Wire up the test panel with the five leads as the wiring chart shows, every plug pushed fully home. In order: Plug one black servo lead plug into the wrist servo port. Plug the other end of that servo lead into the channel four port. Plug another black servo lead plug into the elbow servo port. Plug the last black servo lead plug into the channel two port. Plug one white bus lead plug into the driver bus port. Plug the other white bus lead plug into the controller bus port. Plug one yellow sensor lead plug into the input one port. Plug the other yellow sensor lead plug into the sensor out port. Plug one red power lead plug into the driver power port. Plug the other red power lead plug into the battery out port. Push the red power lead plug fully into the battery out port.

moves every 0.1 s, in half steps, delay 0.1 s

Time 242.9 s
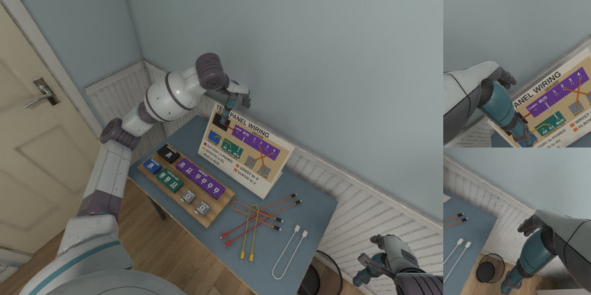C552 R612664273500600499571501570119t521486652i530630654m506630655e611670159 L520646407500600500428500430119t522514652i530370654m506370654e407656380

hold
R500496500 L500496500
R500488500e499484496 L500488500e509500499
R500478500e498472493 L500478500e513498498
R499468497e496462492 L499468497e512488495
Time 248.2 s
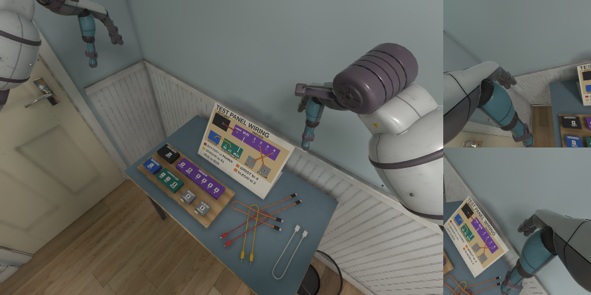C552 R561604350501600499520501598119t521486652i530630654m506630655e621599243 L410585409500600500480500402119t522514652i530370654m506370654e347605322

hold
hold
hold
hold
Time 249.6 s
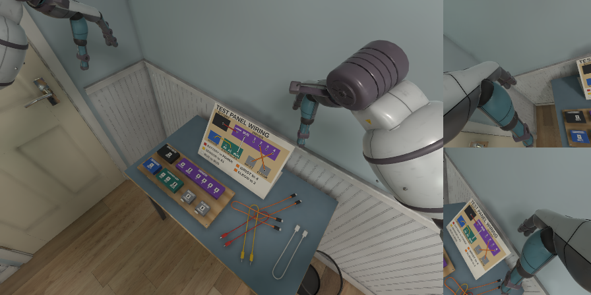C552 R560604351500600499519501598119t521486652i530630654m506630655e621599246 L407585406494600503472501404119t522514652i530370654m506370654e340601316

L494516471503526509500e445468460
L489528467501526509500e441468455
L485534462500528506500e439466448
L482540457498528506500e437468441
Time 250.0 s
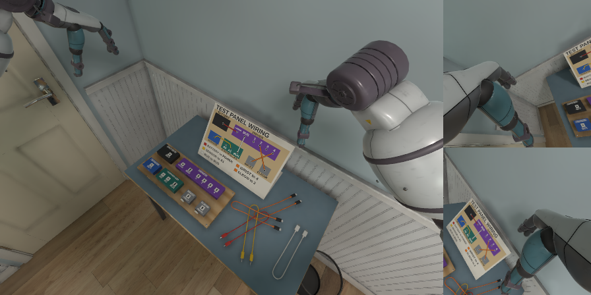C552 R560604351500600499519501598119t521486652i530630654m506630655e621599246 L406589400487599508455501411119t522514652i530370654m506370654e329594308

L479546452497526503500e438470437
L477554447494524500500e439474433
R500500500 L473556444492524498500e442476430
L472556443492522493500e448480430
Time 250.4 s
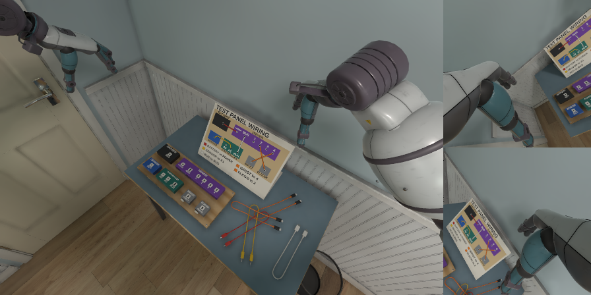C552 R560604351500600499519501598119t521486652i530630654m506630655e621600246 L401600390485598509438497422119t522514652i530370654m506370654e316588295

L472556443492518491500e450484426
L473554444492514491500e458486433
L477550445491512489500e463492436
L482544450491510489500e471494445
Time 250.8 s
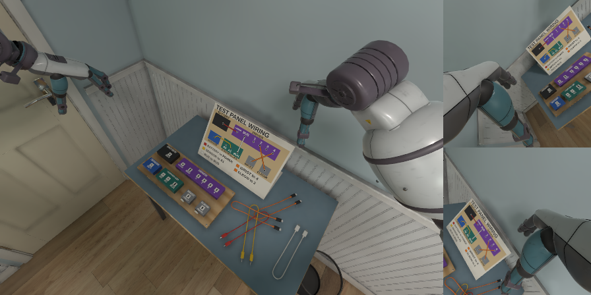C552 R560604351500600499519501598119t521486652i530630654m506630655e621599246 L395612377490599506427496431119t522514652i530370654m506370654e305584280

L486538458493508489500e477496453
L490530464495506490500e479498458
L490522472496502492500e483500466
L493514481497502495500
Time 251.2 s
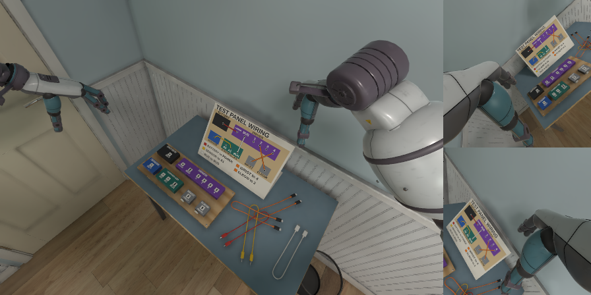C552 R560604351500600499519501598119t521486652i530630654m506630655e621599246 L393620368497600501423499436119t522514652i530370654m506370654e299583268

L499506491
hold
hold
hold
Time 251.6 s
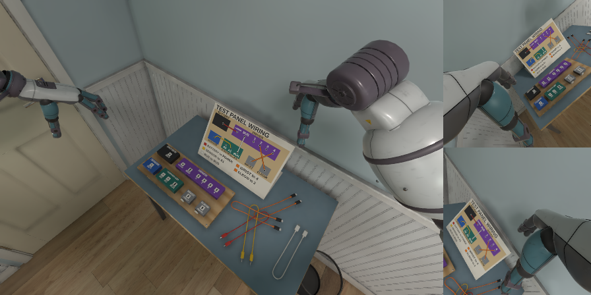C552 R560604351501600499519501598119t521486652i530630654m506630655e621600247 L392622365500600500422500437119t522514652i530370654m506370654e298583265

hold
hold
R498500499499500502500
R494504500499500504500
R487506500500500508500e501498496
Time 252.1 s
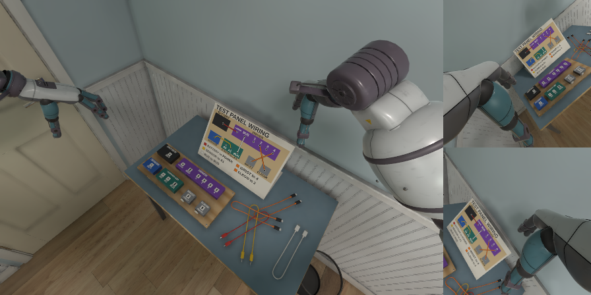C552 R559604351500600499519501598119t521486652i530630654m506630655e621600247 L392622365500600500422500437119t522514652i530370654m506370654e298583266

R481508500498500512500e502496494
R477508499498500514500e501498496
R471512499497500518500e501500496
R465514498497502524500e502500494
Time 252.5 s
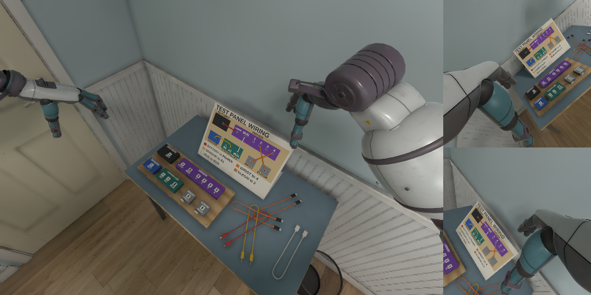C552 R554606351491600497518505598119t521486652i530630654m506630655e621599246 L392622365500600500422500437119t522514652i530370654m506370654e298583266

R461512498496502528500e502500494
R456514495492502531500e504500493
R452510493491504535500e505500491
R448508492490506539500e503500490
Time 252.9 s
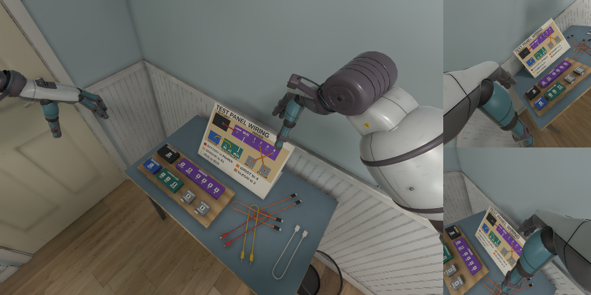C552 R544609350470595493518513597119t521486652i530630654m506630655e622599245 L392622365500600500422500437119t522514652i530370654m506370654e298583266

R444504493487508542500e504500489
R444500493486510546500e504500489
R444496491482512551500e506502487
R444492491477516554500e506502487
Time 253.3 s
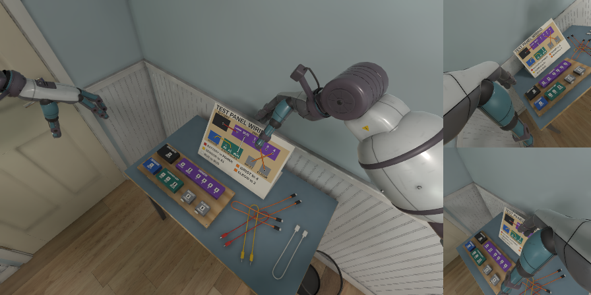C552 R530608348441579487518529594119t521486652i530630654m506630655e622599243 L392622365500600500422500437119t522514652i530370654m506370654e298583265

R447484494474518557500e504502487
R451474497473520559500e505500485
R458472502468522561500e507500483
R465468506463526564500e507502483
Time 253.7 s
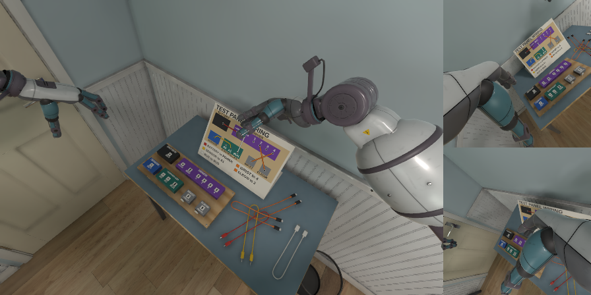C552 R518603347412545485513553583119t521486652i530630654m506630655e623599241 L392622365500600500422500437119t522514652i530370654m506370654e298583266

R475460513459528565500e505502483
R487460521457530566500e505500483
R501460530452532569500e506500481
R513468538447534570500e505502483
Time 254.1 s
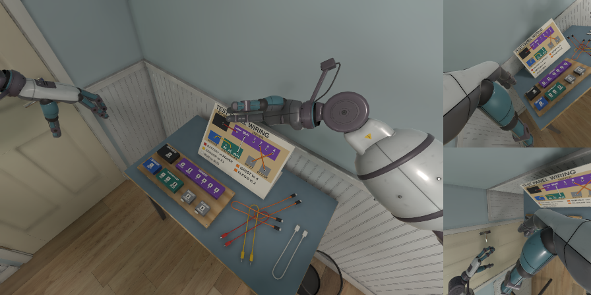C552 R512592351400495500496579561119t521486652i530630654m506630654e625599238 L392622365500600500422500437119t522514652i530370654m506370654e298583265

R526464544447534570500e509498478
R534464538450534568500e510494476
R540456527452534567500e513488466
R545454518457536566500e512480460
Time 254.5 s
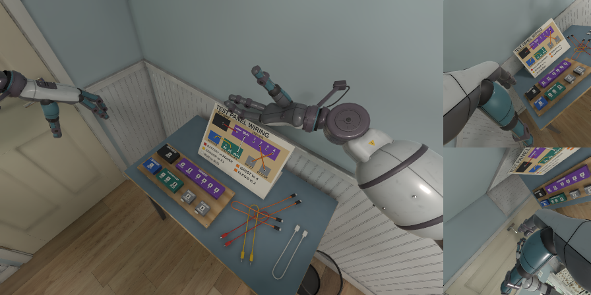C552 R519582361419453535463587532119t521486652i530630654m506630654e626599234 L392622365500600500422500437119t522514652i530370654m506370654e298583266

R556464515457536564500e513478458
R564484516453536563500e513480458
R572504516450538562500e511482457
R578520512450540562500e509484457 L499498502
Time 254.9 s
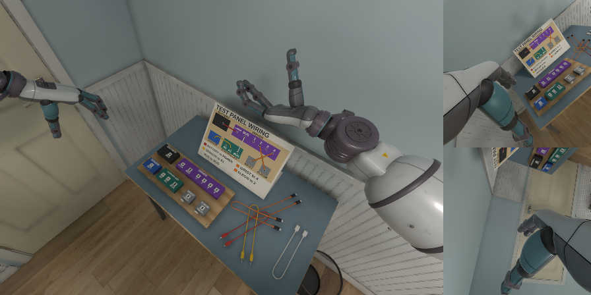C552 R534576367461442572431570519119t521486652i530630654m506630654e629594225 L392622365500600500422500437119t522514652i530370654m506370654e298583266

R582540504448540561500e509482457
R581562494446540561500e507484458
R580572485445542556500e507484456
R577574480448542553500e505484464
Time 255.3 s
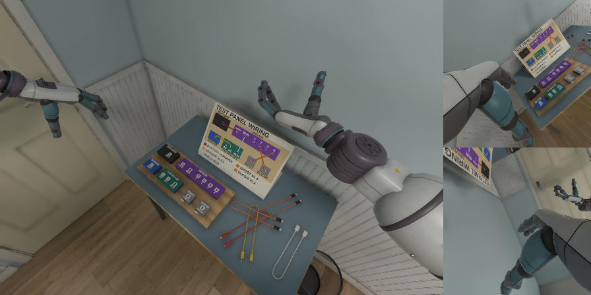C552 R554586368509469595411540522119t521486652i530630654m506630654e631591215 L392622365500600500422500437119t522514652i530370654m506370654e298583266

R575574481451538552500
R570564482453536550500
R564562476454536547500
R554564467455536545500
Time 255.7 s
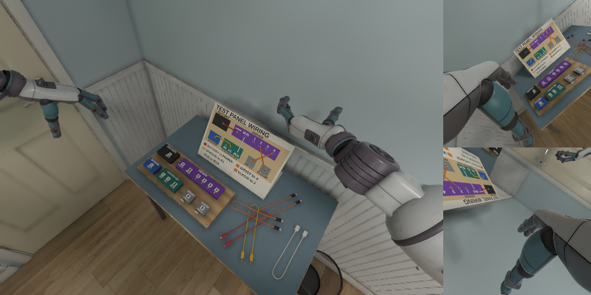C552 R572604363540514590409515538119t521486652i530630654m506630654e632588208 L392622365500600500422500437119t522514652i530370654m506370654e298583265

R545564457457534543500
R536562450458534541500
R527560446457532539500
R516554442457530537500
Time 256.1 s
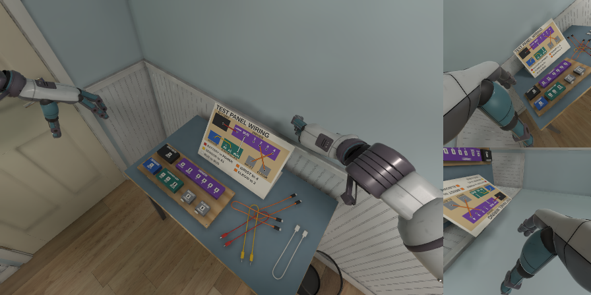C552 R581620352550555567419503558119t521486652i530630654m506630654e632587204 L392622365500600500422500437119t522514652i530370654m506370654e298583265

R509550438460528536500
R506540441463524532500e500490487
R504524453465522531500e502488492
R503504470472520531500
